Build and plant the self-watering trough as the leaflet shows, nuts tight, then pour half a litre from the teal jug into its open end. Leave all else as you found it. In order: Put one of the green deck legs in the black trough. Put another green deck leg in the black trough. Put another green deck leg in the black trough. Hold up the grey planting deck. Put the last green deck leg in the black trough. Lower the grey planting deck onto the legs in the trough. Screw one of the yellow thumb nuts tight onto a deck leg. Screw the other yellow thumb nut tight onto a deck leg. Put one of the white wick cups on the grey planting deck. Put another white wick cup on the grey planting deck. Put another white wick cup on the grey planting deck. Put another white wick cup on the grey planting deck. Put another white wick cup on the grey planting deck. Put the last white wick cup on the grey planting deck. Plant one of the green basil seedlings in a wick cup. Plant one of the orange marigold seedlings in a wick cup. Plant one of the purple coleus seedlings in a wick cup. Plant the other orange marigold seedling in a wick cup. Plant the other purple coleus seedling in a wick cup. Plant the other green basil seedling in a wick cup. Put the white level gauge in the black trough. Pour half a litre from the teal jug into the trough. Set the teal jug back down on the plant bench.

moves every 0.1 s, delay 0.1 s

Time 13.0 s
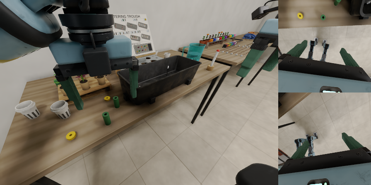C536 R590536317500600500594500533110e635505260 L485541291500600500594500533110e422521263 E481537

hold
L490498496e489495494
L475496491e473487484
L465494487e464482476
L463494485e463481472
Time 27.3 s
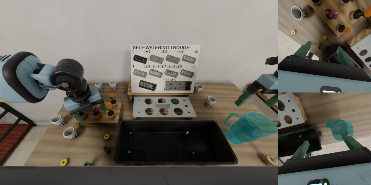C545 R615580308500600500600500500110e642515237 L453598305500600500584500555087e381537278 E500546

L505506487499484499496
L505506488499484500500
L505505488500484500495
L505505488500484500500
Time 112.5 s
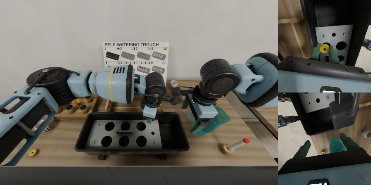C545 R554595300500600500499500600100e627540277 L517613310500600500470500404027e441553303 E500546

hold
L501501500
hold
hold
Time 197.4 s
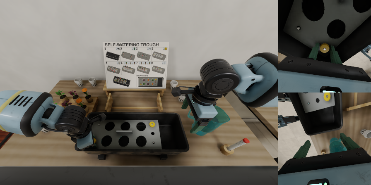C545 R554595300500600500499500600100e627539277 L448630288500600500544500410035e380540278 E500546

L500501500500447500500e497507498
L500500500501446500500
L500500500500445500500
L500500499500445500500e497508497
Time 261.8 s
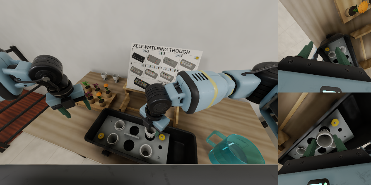C545 R517615298500600500570500429056e593547300 L437597309500600500587500549073e373531267 E500546

R500518500
R501517500
R501516500
R500514500
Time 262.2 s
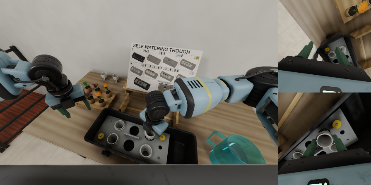C545 R517622297500600500570500429056e592551300 L437596309500600500587499549073e373530267 E500546

R500512500
R500511499
R500510499
R500508500
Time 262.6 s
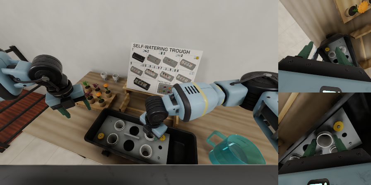C545 R517628297500600500570500429056e592554300 L437597309500600500587499549073e373531267 E500546

R500506500
R500505500500500500514
R500503500500500500510
hold
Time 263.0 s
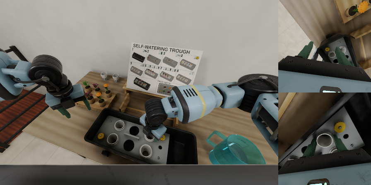C545 R517631297500600500570500429063e592556300 L437597309500600500587500549073e373531267 E500546

hold
hold
hold
R500491500
R500481500500500500504e501486501
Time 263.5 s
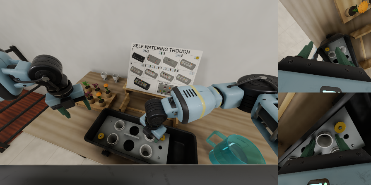C545 R517631297500600500570500429066e592556300 L437597309500600500587500549073e373531267 E500546

R500472501
R501467500
R507462500500498500500
R515461501500495500500
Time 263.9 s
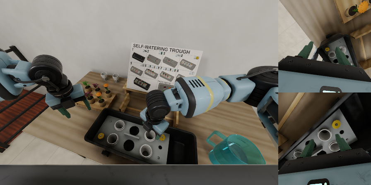C545 R518618297500600500570500429070e593549300 L437597309500600500587499549073e373531267 E500546

R525466502500491500500
R534473502500488499503e533481484
R540479503500486499500
R541484503499484500496
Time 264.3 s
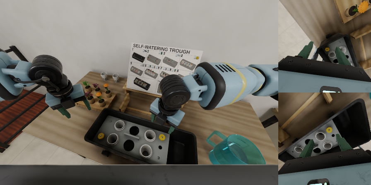C545 R530604298500600501580501440073e604541295 L437597309500600500587499549073e373531267 E500546

R542487503499484500500
R542488503500484500500
R542488502500484499500
R542487501500484499500e532495467
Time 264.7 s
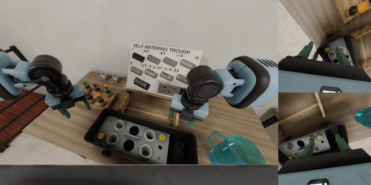C545 R548599299499600500592501461069e621538284 L437597309500600500587499549073e373531267 E500546

R541486502500485499500
R539487502500485500500
R535489503500486500500
R531489503500488499500
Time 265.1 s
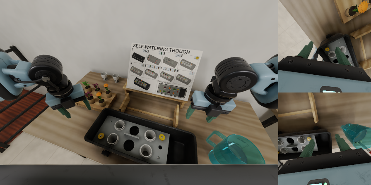C545 R565593300499600500598501482069e634538269 L437597309500600500587499549073e373531267 E500546

R527491502500490499500
R523492501500492500500
R518494501500493500500
R514496501500495499500
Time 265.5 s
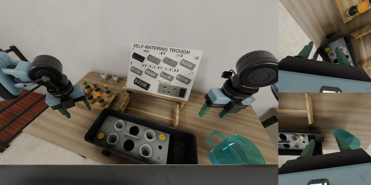C545 R576589301499600501600501496069e640539259 L437597309500600500587499549073e373531267 E500546

R508498501
R503499501500499500500
hold
hold
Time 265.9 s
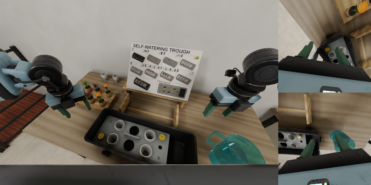C545 R579588301500600501600500500069e642539257 L437597309500600500587499549073e373531267 E500546

hold
B500502497
B500506491
B500511484
B499515479
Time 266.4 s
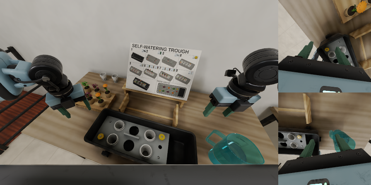C545 R579589301500600501600500500069e641539257 L437597309500600500587500549073e373531266 E500546

B499519473
B499522467
B500526462
B500529458
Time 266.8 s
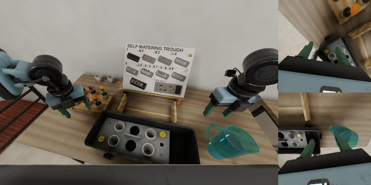C545 R579589301500600501600500500069e642539259 L437597309500600500587500549073e373531266 E500546

B500531454
B500533450
B500536447
B500538445
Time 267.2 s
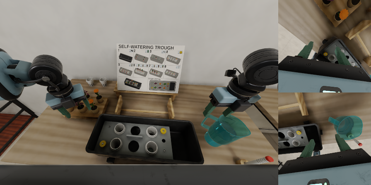C545 R579589301500600501600500500069e642539260 L437597309500600500587500549073e374531265 E500546

B500538445
B500538444
B500538443
B500538444
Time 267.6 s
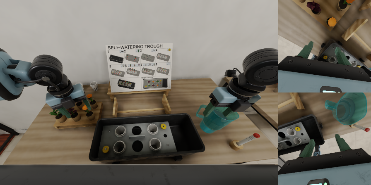C545 R579589301500600501600500500069e643539260 L437597309500600500587500549073e374531265 E500546

B500537446
B499536448
B499534450
B500531454
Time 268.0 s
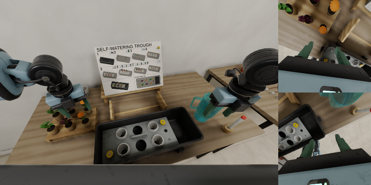C545 R579589301500600501600500500069e643539259 L437597309500600500587500549073e374531265 E500546

B500528458
B500525463
B499521468
B499518474
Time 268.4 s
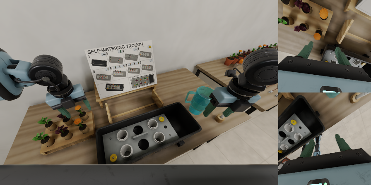C545 R579589301500600501600500500069e642539258 L437597309500600500587500549073e374531266 E500546

B500514480
B500510486
B500505492
hold
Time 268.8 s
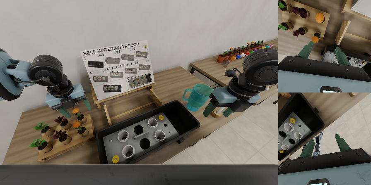C545 R579589301500600501600500500069e642539257 L437597309500600500587499549073e373530267 E500546

hold
hold
hold
hold
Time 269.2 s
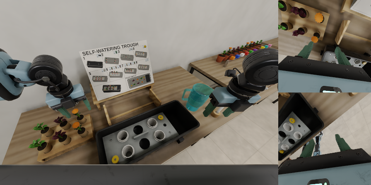C545 R579589301500600501600500500069e641539257 L437597309500600500587500549073e373531267 E500546

L493500506500499500500
L486500514500498500500
L480502520500498500500
L475503524500497500500
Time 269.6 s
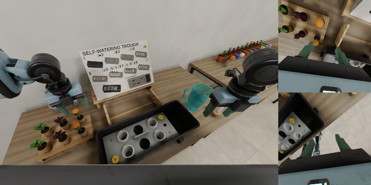C545 R579589301500600501600500500069e641539257 L433597313500600500586499550073e372531267 E500546

L471503527500496500500
L469503530500496500500
L467503532500496500500
L466503533500496501500e503500505
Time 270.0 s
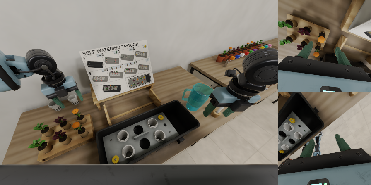C545 R579589301500600501600500500069e642539257 L420598325501600500584499555073e371533266 E500546

L467504532500496501500
L468504531501496500500
L467504532501497500500
L467505532500498501500
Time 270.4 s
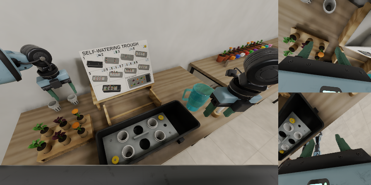C545 R579588301500600501600500500069e642539256 L406599338501600500580499560073e373534268 E500546

L470506534
L472508536501499500500
L474512535
L476515532
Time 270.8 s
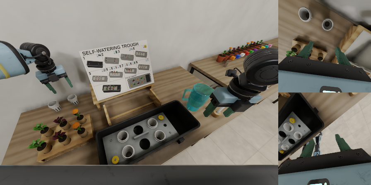C545 R579588301500600501600500500069e642539256 L393602353501600500579499561073e379537276 E500546

L483522525
L489527517
L495529508
L499526502
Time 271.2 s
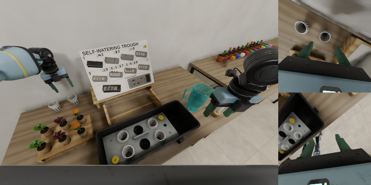C545 R579588301500600501600500500069e642539256 L386612362501600500579500561073e388544285 E500546

L500521499
L499516500e504505502
L500509501
hold
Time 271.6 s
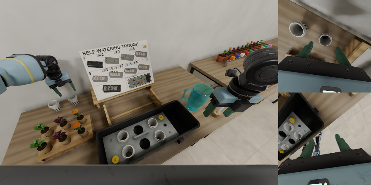C545 R579588301500600501600500500069e642539257 L386621362501600500579499561073e390548287 E500546

hold
hold
hold
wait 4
L499507500500500500497
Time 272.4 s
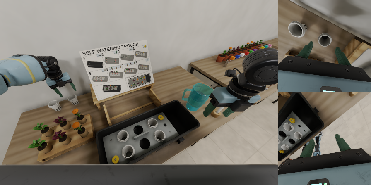C545 R579589301500600501600500500069e642539257 L386621362500600500579499561073e390548287 E500546

L499515501500500500504
L499520501
L499519501
L499517500
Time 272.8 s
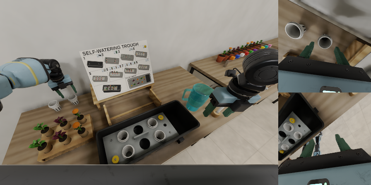C545 R579589301500600501600500500069e642539257 L386626363501600500579500561067e392552288 E500546

L500514500500500501496
L500511501
L500509501
hold
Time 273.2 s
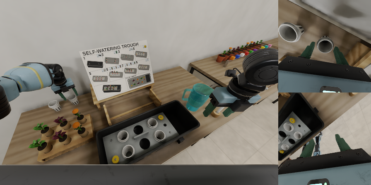C545 R579589301500600501600500500069e642539257 L385633363500600500579500561063e394555289 E500546

L500501501
hold
L500500500500500500460
L499500500500500500460
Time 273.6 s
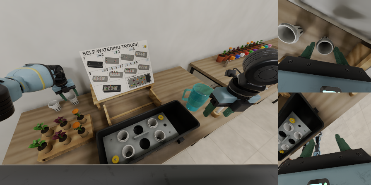C545 R579589301500600501600500500069e642539257 L385634363500600500579500561063e395556290 E500546

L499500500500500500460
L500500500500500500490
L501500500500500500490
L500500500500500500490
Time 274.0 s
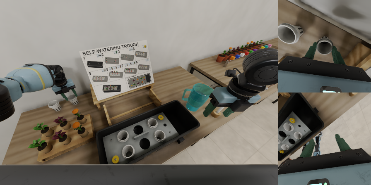C545 R579589301500600501600500500069e642539257 L385634363500600500579500561049e395556290 E500546

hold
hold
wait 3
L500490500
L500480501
